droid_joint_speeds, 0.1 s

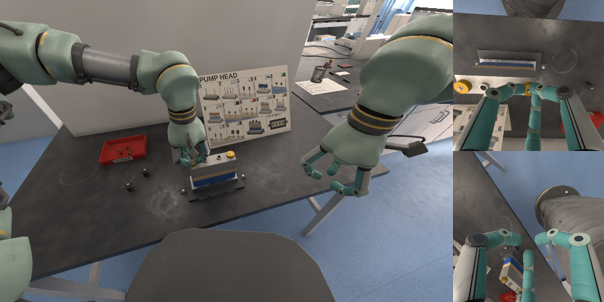R joints 102 49 -70 133 -113 132 81, 327 -208 1031, 0 0 -100, -76 65 0, 24, tips 0 -20 132, 18 10 133, -17 10 132. L joints 119 31 -111 115 -96 90 -167, 418 120 971, -1 0 -100, -79 61 1, 12, tips 0 10 143, 7 -10 145, -18 7 144. Torso joints 297. Base. Head 3 45. Camera 102 2 1335, 71 4 -71, 5 -100 0

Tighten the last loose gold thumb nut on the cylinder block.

[0.00, 0.01, 0.01, 0.02, 0.01, 0.00, 0.02, 0.83, 0.000, 0.000, 0.000, 0.000, 0.000, 0.000, 0.000, 0.000, 0.000, 0.01, 0.00, 0.01, 0.02, 0.00, 0.00, 0.02, 0.74, 0.000, 0.032, -0.002, 0.029, -0.010, 0.000, -0.034, -0.024, 0.002, 0.000, 0.003, 0.001, 0.00, 0.00, 0.00]
